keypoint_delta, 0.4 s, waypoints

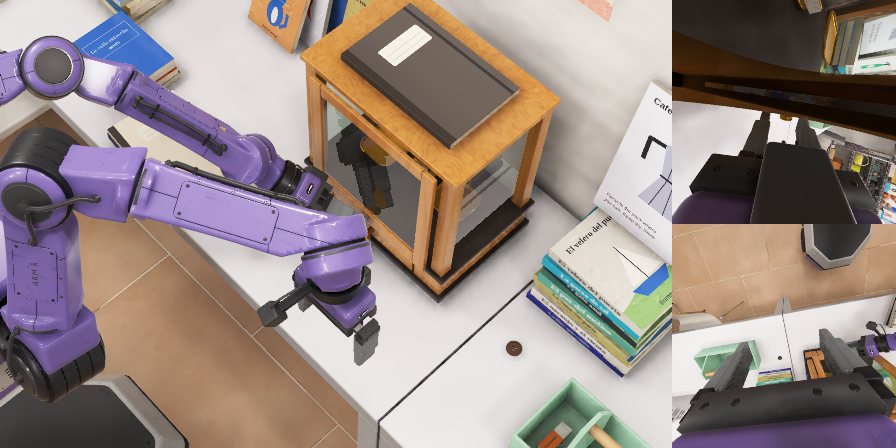R -9 1299 615, 0 100 0, -69 0 73, 94. L 15 1612 951, 80 53 -27, 40 -82 -42, 38. Camera 1725, -1 86 51, 100 1 0

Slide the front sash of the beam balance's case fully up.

R500500500 L507505498501499500501499500
